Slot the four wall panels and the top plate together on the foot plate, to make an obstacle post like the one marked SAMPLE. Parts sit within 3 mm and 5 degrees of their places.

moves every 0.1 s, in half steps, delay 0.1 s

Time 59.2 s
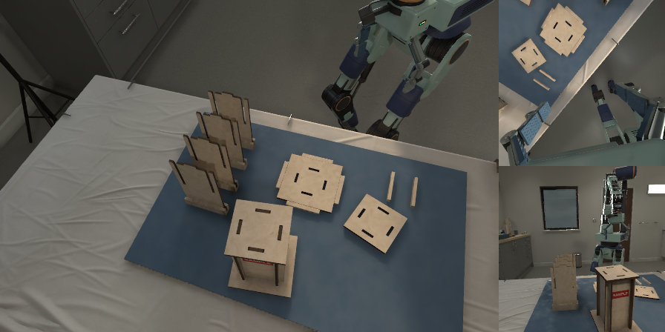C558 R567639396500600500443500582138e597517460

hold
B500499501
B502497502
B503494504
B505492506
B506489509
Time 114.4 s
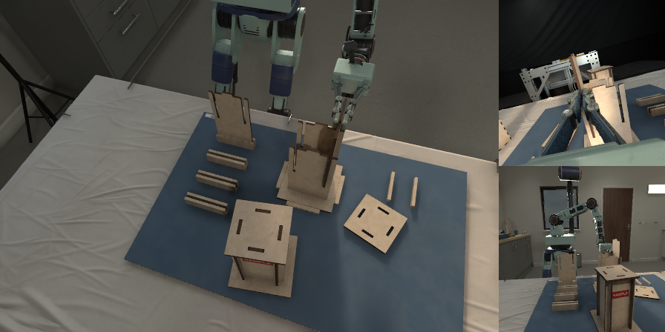C558 R542656374468499405405499532005e552572459

R500510500
R500510500
R500512500
R500512500
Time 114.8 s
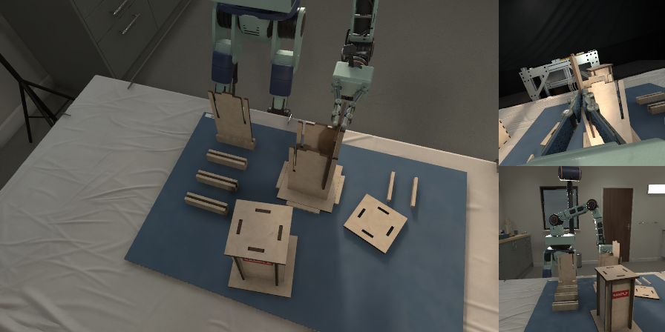C558 R542658374468499405405499532005e553574458

R500510500
R500510500
R500510500
R500510500
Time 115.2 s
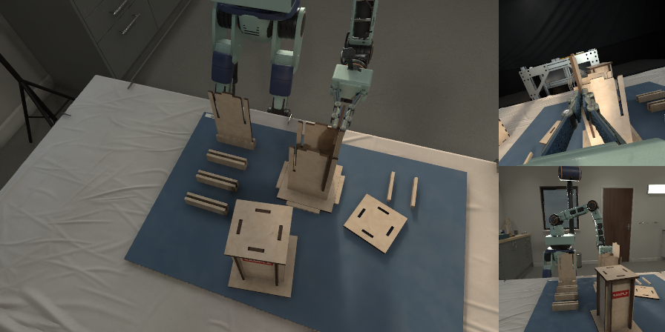C558 R542661374468499405405499532005e553576458

R500512500
R500512500
R500510500
R500510500
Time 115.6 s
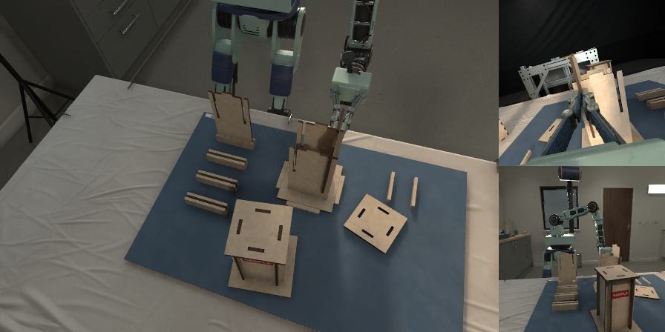C558 R542663374468499405405499532005e554578457

R500512500
R500512500
R500510500
R500510500
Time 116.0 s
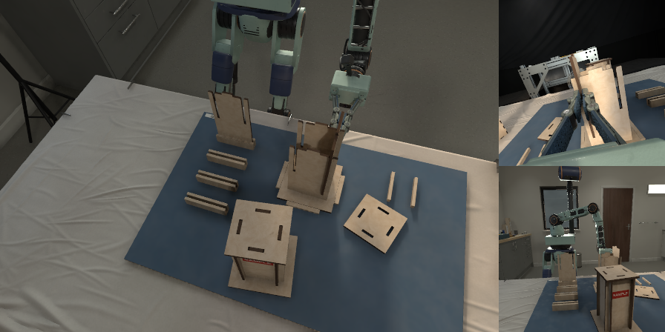C558 R543666374468499405405499532005e554581457

R500512500
R500512500
R499510498
R499510498
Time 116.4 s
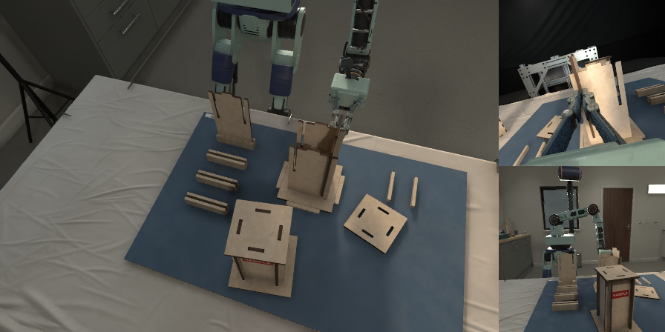C558 R542668374468499405405499532005e554583457

R500512500
R500512500
R500510500
R500510500
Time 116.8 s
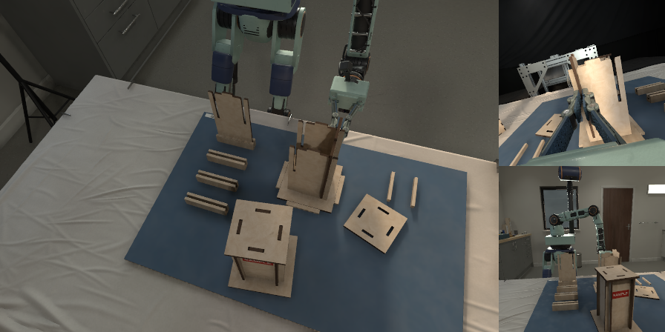C558 R542671374468499405405499532005e555586456

R499512498
R500512500
R500508500
R500504500
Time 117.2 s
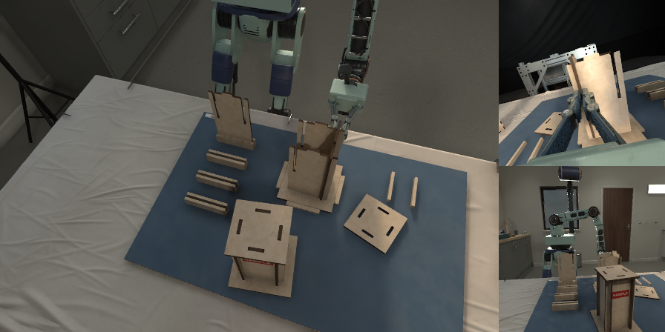C558 R542673374468499405405499532005e555588456

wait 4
R500500500500500500500
hold
hold
hold
R500502500502500499500
R500504500
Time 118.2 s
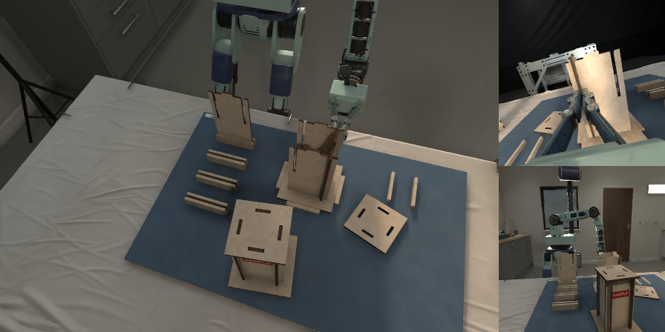C558 R542674374468499405405499532005e555588456

R498504501
R498504501
hold
R499502498
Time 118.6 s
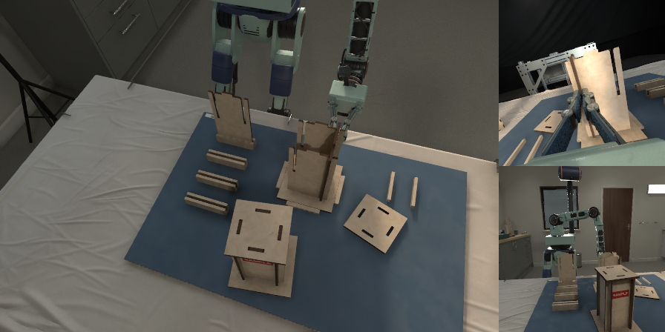C558 R542674374468500405405499532005e555588456

R500504500
hold
R500502500
R500502500
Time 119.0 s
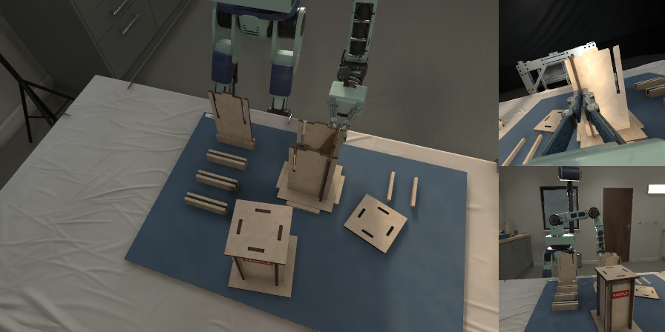C558 R542675374468500405405499532005e555589456

R500504500
hold
R500502500
R500504500
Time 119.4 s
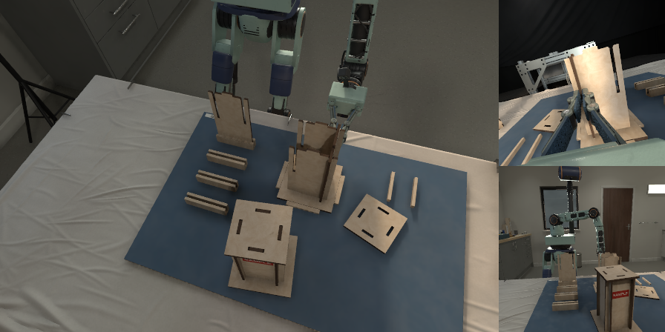C558 R542676374468500405405499532005e555590455

hold
hold
R500500500
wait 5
R500500500500500500514
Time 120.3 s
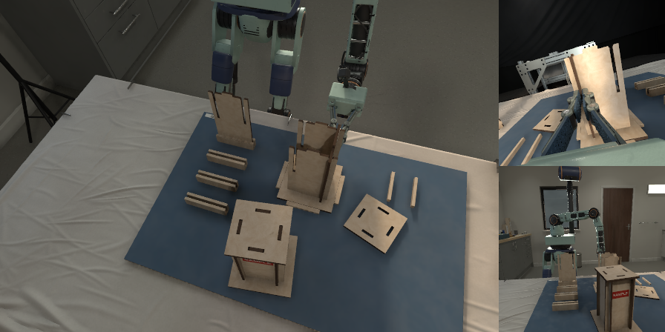C558 R542676374468500405405499532005e555590455

hold
hold
hold
hold
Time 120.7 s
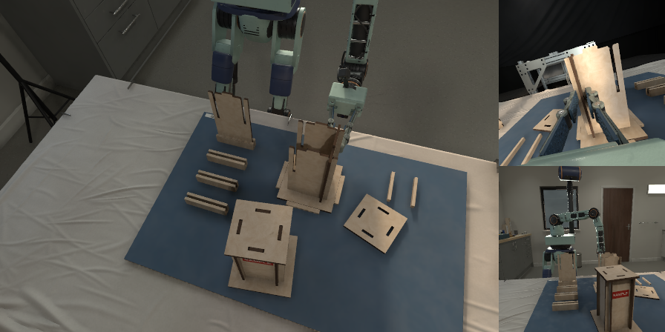C558 R542676374468500405405499532020e555590455

hold
R501500504
R505498512
R508496519
R509496524
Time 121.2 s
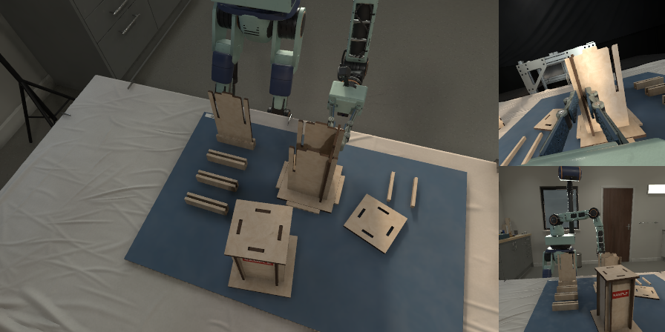C558 R543676376468500405405499532020e555589456

R510498528
R510496528
R505494522503500497500
R495496512511502494500
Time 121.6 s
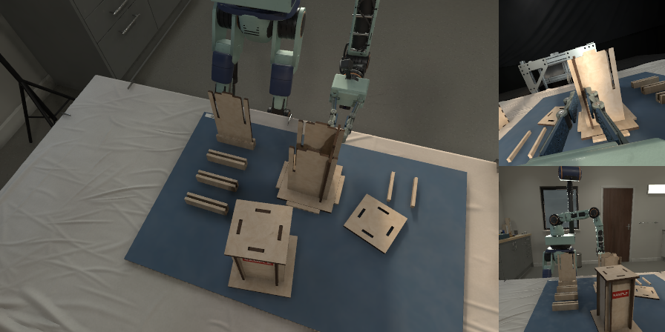C558 R545675382468501405405500532020e557587459

R482498507518502490500
R475496508527502485500
R470496514533504483500
R468496524534504482500
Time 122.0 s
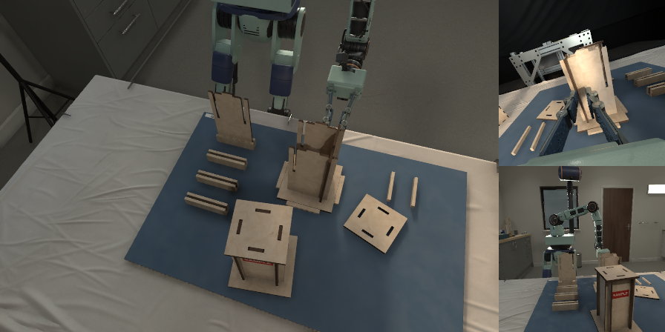C558 R540674384467522408406503534020e550571456

R467498530533504480500
R467496533530506480500
R475496526523506484500
R490498513
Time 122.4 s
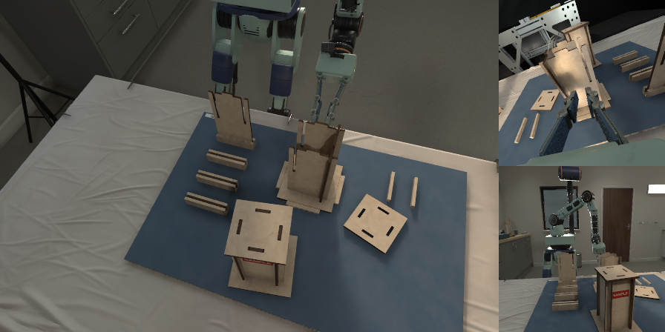C558 R534673391470546416408508538020e538554455

R497502503504502499500
hold
hold
R486498517512504490500
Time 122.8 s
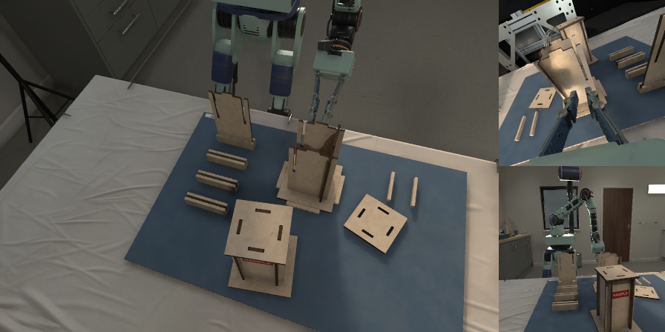C558 R533673391469548418408508539020e538554455

R474496535525506480500
R466494541526508475500
R467494538526510475500
R468496537526512475500
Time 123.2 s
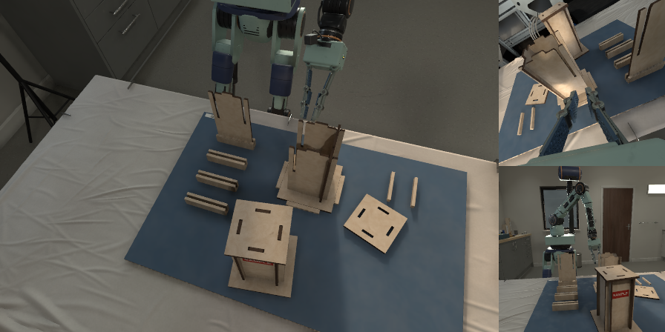C558 R527672399475567430413515546020e524540457

R467496533525514474500
R466494531524516472500
R463494528522516474500
R461496525519518473500
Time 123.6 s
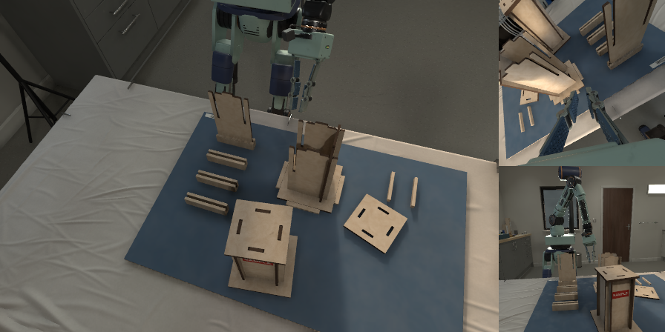C558 R519670406483582446423523559020e510530461

R458496522519520473500
R456496519519522473500
R455500514518522475500
R453502513518524475500
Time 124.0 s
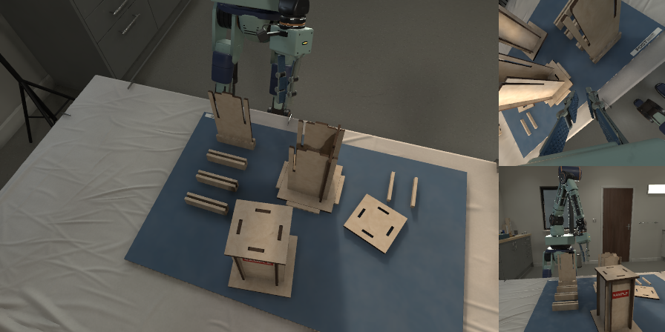C558 R509670410493591460438528574020e498524465

R450502515516524476500
R450504515515524477500
R450506515515524477500
R452508514514524476500
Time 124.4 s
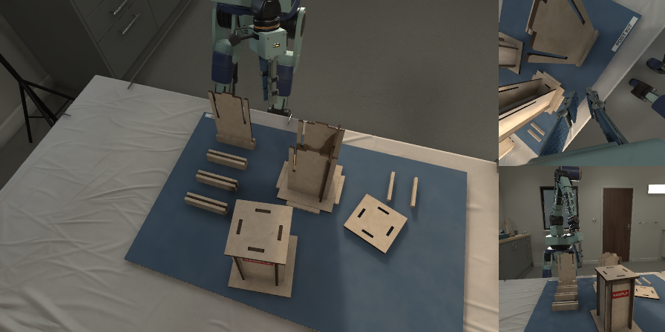C558 R498670413504596471459528587020e490522466

R449510517514526476500
R450512518514526476500
R454510517514526476500e476512484
R456510519514526476500
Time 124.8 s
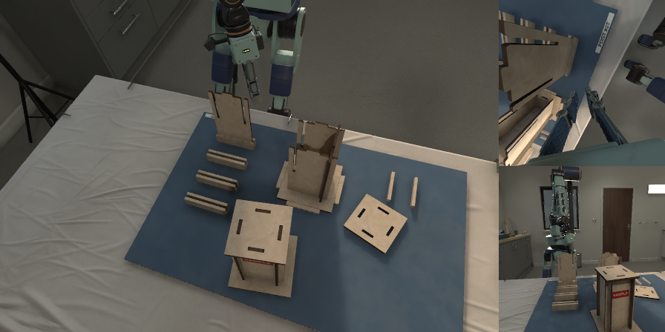C558 R487672416518596479482524595020e482524464

R459510519512524474500
R460508518509524474500
R462508516509524474500
R466508513508524472500
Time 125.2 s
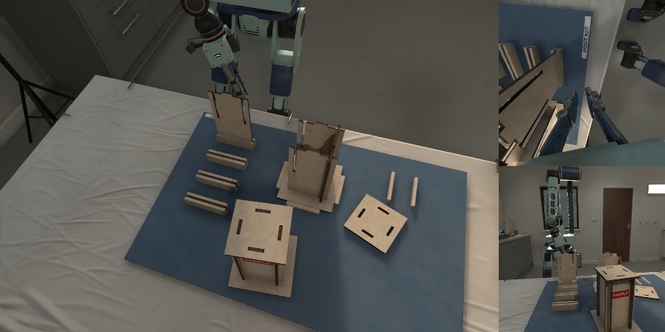C558 R478674420533593482505517598020e473528460

R468508511507524471500
R469506510505522472500
R469506510504522471500
R468504506503522469500
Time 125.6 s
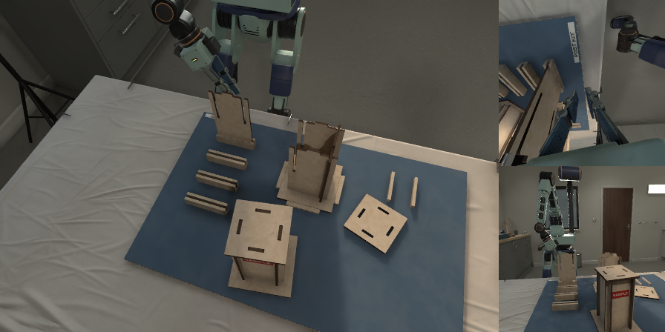C558 R471676422550584479525509596020e460535456

R470504502502520467500
R471504496499518467500
R470502492497516466500
R469502487495516465500
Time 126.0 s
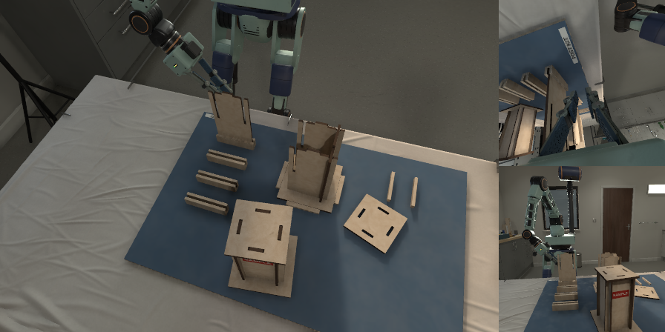C558 R464676422566569471540501592020e445545453

R469502484492514465500
R468504480490510466500
R467506476489508465500
R469508472486506465500
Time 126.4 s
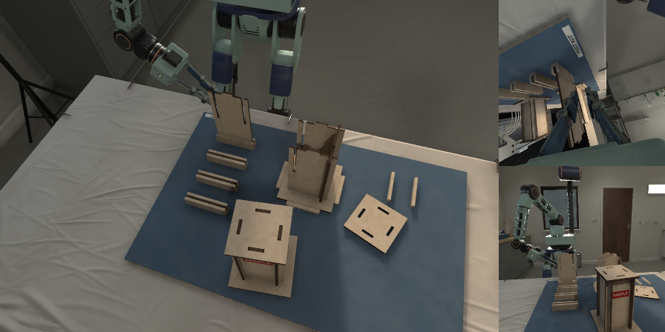C558 R457677418579548461546495589020e429561454

R472508469483502467500
R475512466482498468500
R479516465480494470500
R487518469480490470500
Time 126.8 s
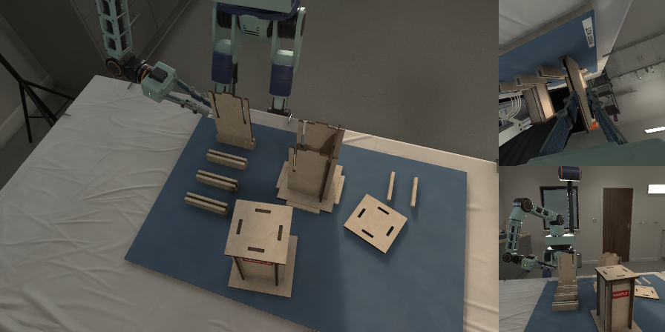C558 R451680410589521459543496590020e418584455

R492518475480486473500
R497516484482488478500
R501514492488492486500
R502508496494496492500
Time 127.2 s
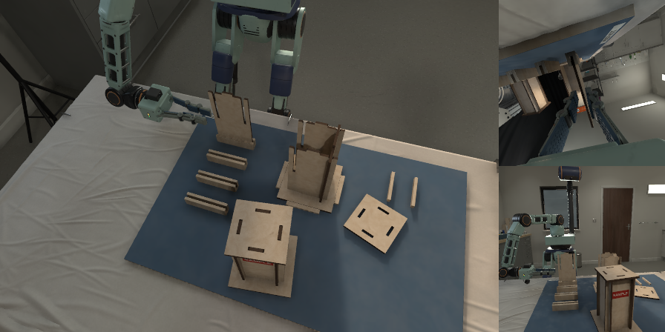C558 R450683407594501467533500594020e416604455

hold
R500500500
hold
hold
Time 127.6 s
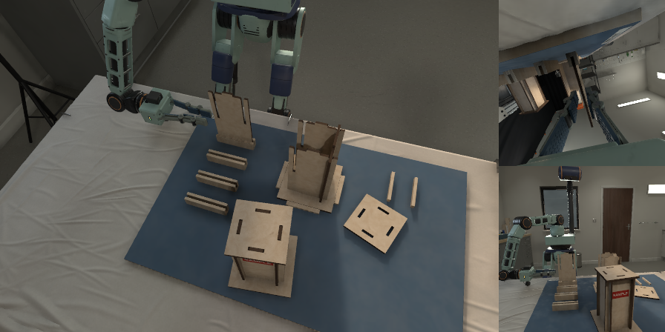C558 R450684406594500467533501594020e416606456

R504500499
R510500497501500502497
R515500493
R519500492e511496485
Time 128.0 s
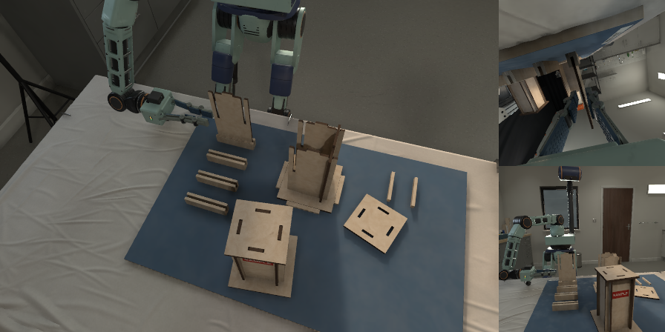C558 R452684406594500467533501594017e416605455

R522500492
R522500492500502500500
R518500493
R512500495
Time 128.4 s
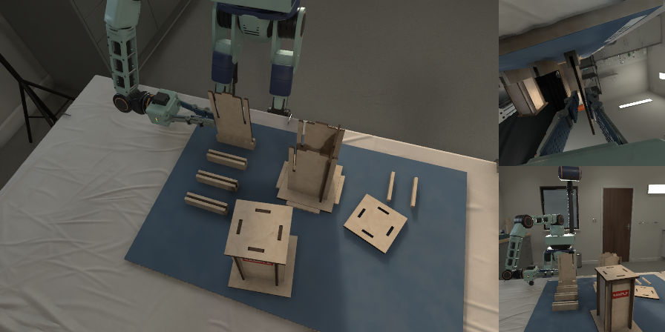C558 R456684404594500466534501594017e418604453

R506500498
hold
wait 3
R503500500498498501500
R503500500497498500483
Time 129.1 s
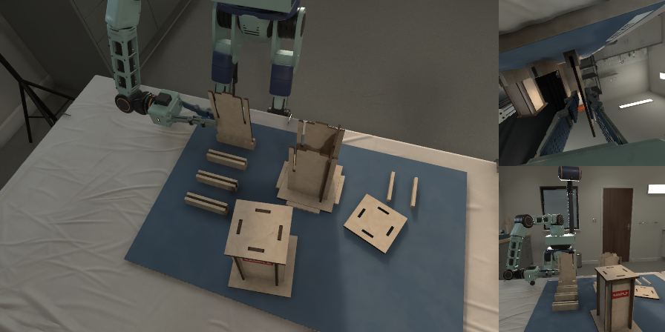C558 R457684404594500466534501594017e419603452

hold
hold
hold
hold
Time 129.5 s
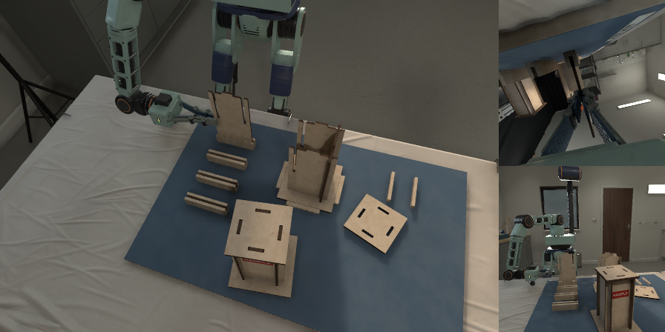C558 R457684404594500467533502594005e419604452

hold
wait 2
R500496500
R500490500
R500482500
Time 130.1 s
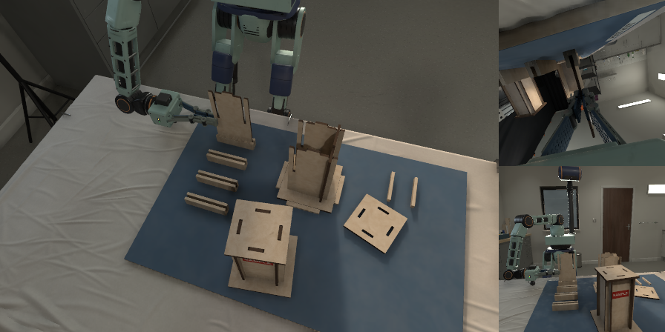C558 R458683404594500467533502594005e419603452

R500478500
R500476500
R500478500
R499478498
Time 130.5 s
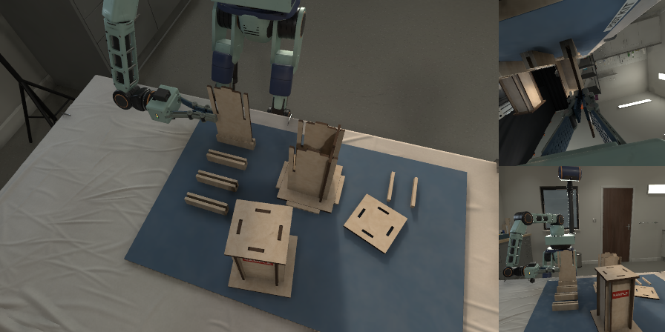C558 R458678404594500467533502594005e418598452

R500478500
R500472500
R498466501
R498452501
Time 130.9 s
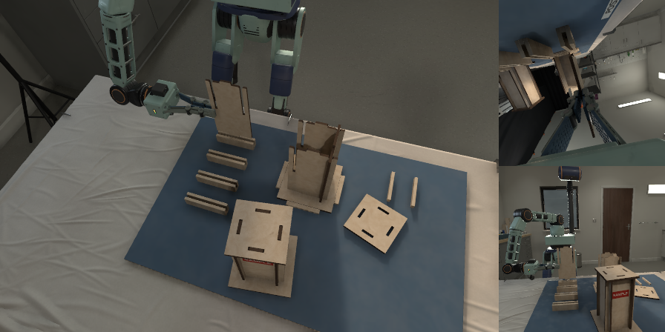C558 R457672404594500467533502594005e418592453

R500438500
R500432500
R498432501
R498432501
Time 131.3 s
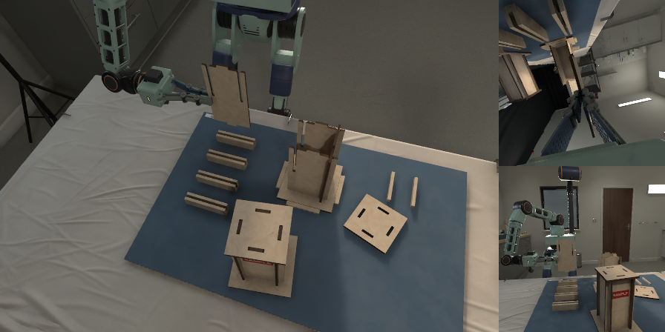C558 R457658404594501467533502594005e420578455

R500432500e516444507
R501432502e518446506
R500432500
R500432500
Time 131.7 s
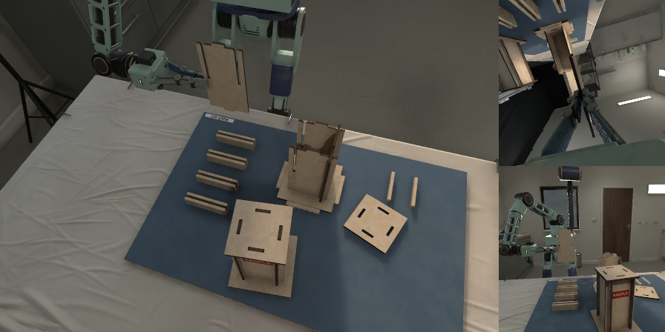C558 R457643404594501467533502594005e423566457

R500434500
R500446500
R500462500
R499480498
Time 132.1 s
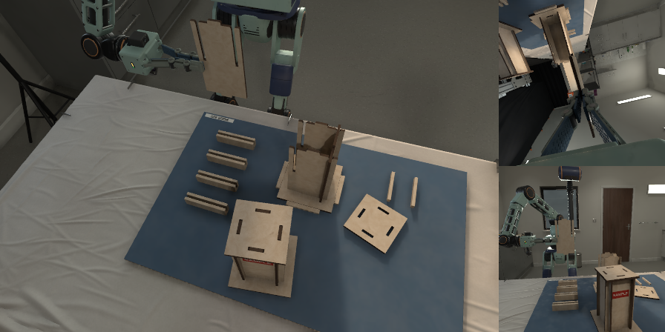C558 R457631404594500467533502594005e426556460

hold
R500500500
hold
R502500499
R509496492498500507500
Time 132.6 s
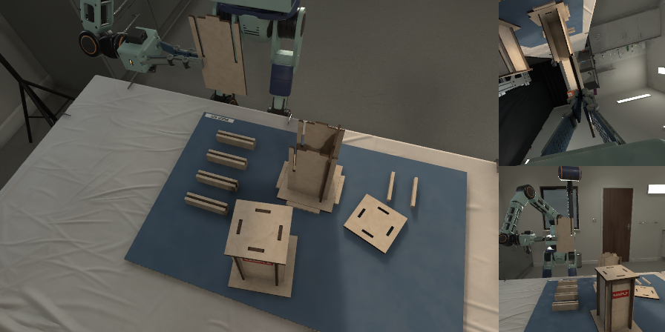C558 R457630404594500467533502594005e426556460

R517490483496498517500
R525484474493498526500
R530482467491498533500
R534480466490500535500
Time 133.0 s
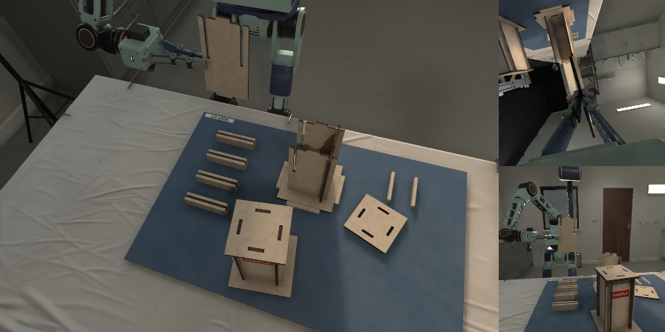C558 R462628399594513468531510594005e435546460

R533478467490500535500
R530476467488500536500
R528476469487500534500
R528476469486500533500
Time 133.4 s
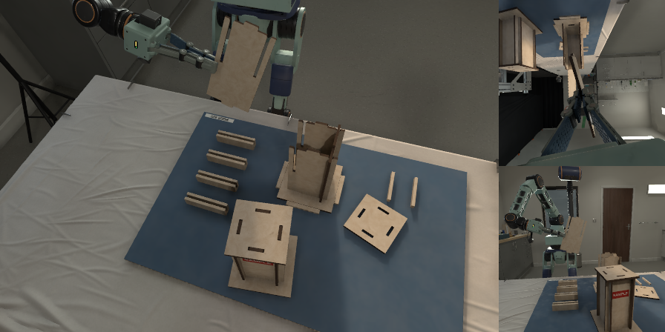C558 R469623392587535466526526593005e448533465

R524478470486500533500
R524478470484500534500
R524476470484500534500
R523476471484502534500
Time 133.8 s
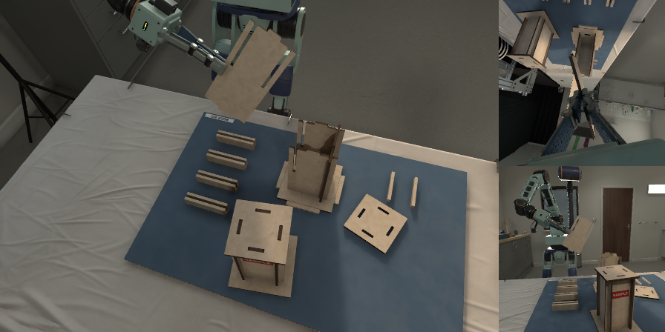C558 R475618385576552461517542589005e459524471

R521478469483502533500
R520480468482502531500
R519480466482502531500
R518480469483504533500
